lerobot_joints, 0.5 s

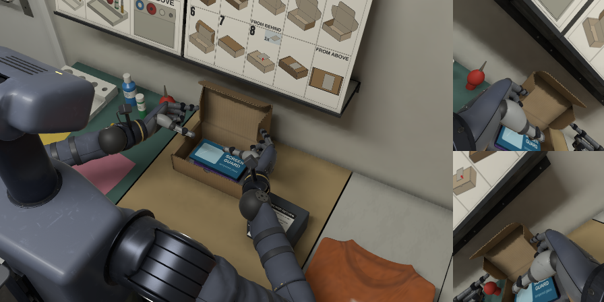R joints 20 39 -48 108 157 26 -32, 572 -78 168, 45 87 -21, 89 -46 0, 68, tips 15 -10 124, 15 103 124, 6 43 74, -10 40 66, -21 39 59. L joints 14 36 -40 108 -14 -22 134, 572 85 168, 45 -87 -21, -89 -46 0, 62, tips 15 10 124, 15 -91 128, 7 -43 75, -10 -40 66, -21 -39 60. Torso joints 748. Base. Camera -190 -482 1135, 56 34 -76, 50 -87 -2
{"right_j1.pos": 19.8, "right_j2.pos": 39.4, "right_j3.pos": -47.8, "right_j4.pos": 108.2, "right_j5.pos": 157.0, "right_j6.pos": 25.7, "right_j7.pos": -32.1, "right_grip.pos": 71, "right_thumb_x.pos": 15.0, "right_thumb_y.pos": -9.8, "right_thumb_z.pos": 123.7, "right_index_x.pos": 14.7, "right_index_y.pos": 103.3, "right_index_z.pos": 124.4, "right_middle_x.pos": 5.8, "right_middle_y.pos": 43.2, "right_middle_z.pos": 74.1, "right_ring_x.pos": -9.5, "right_ring_y.pos": 39.7, "right_ring_z.pos": 66.3, "right_little_x.pos": -21.4, "right_little_y.pos": 39.4, "right_little_z.pos": 59.2, "left_j1.pos": 14.3, "left_j2.pos": 35.9, "left_j3.pos": -39.6, "left_j4.pos": 107.9, "left_j5.pos": -14.0, "left_j6.pos": -22.2, "left_j7.pos": 134.5, "left_grip.pos": 65, "left_thumb_x.pos": 14.8, "left_thumb_y.pos": 9.7, "left_thumb_z.pos": 123.7, "left_index_x.pos": 15.2, "left_index_y.pos": -91.2, "left_index_z.pos": 127.5, "left_middle_x.pos": 6.7, "left_middle_y.pos": -43.3, "left_middle_z.pos": 74.5, "left_ring_x.pos": -9.8, "left_ring_y.pos": -40.3, "left_ring_z.pos": 66.2, "left_little_x.pos": -21.0, "left_little_y.pos": -38.8, "left_little_z.pos": 60.0, "t1.pos": 747.8, "forward.pos": 0.0, "left.pos": 0.0, "turn_left.pos": 0.0}

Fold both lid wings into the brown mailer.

{"right_j1.pos": 25.2, "right_j2.pos": 45.8, "right_j3.pos": -52.3, "right_j4.pos": 106.4, "right_j5.pos": 157.4, "right_j6.pos": 19.0, "right_j7.pos": -25.3, "right_grip.pos": 65, "right_thumb_x.pos": 15.0, "right_thumb_y.pos": -6.8, "right_thumb_z.pos": 124.6, "right_index_x.pos": 15.2, "right_index_y.pos": 97.3, "right_index_z.pos": 125.7, "right_middle_x.pos": 5.8, "right_middle_y.pos": 43.3, "right_middle_z.pos": 74.1, "right_ring_x.pos": -9.5, "right_ring_y.pos": 40.7, "right_ring_z.pos": 66.3, "right_little_x.pos": -21.1, "right_little_y.pos": 39.5, "right_little_z.pos": 59.0, "left_j1.pos": 18.3, "left_j2.pos": 41.5, "left_j3.pos": -42.3, "left_j4.pos": 106.5, "left_j5.pos": -8.8, "left_j6.pos": -17.2, "left_j7.pos": 134.9, "left_grip.pos": 50, "left_thumb_x.pos": 14.9, "left_thumb_y.pos": -5.9, "left_thumb_z.pos": 126.9, "left_index_x.pos": 15.1, "left_index_y.pos": -88.3, "left_index_z.pos": 127.9, "left_middle_x.pos": 6.7, "left_middle_y.pos": -43.3, "left_middle_z.pos": 72.0, "left_ring_x.pos": -9.9, "left_ring_y.pos": -40.3, "left_ring_z.pos": 63.7, "left_little_x.pos": -20.5, "left_little_y.pos": -39.3, "left_little_z.pos": 57.3, "t1.pos": 748.7, "forward.pos": 0.0, "left.pos": 0.0, "turn_left.pos": 0.0}
